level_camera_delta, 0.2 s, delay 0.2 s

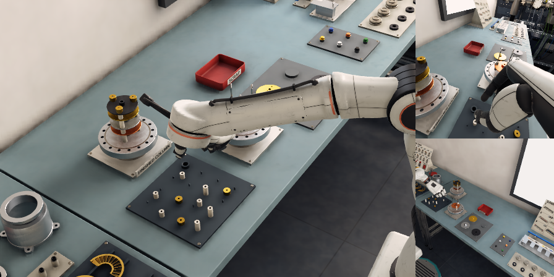R -102 983 1107, -35 90 25, 57 0 82, 11, tips 22 43 176, 22 89 178, 9 62 106, -14 57 93, -30 55 84. Base. Camera 1079, -3 66 75, 100 5 0

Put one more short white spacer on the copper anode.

R483549484499522500501t500500500i499500500m499500499r500500500l500500500 B500500500
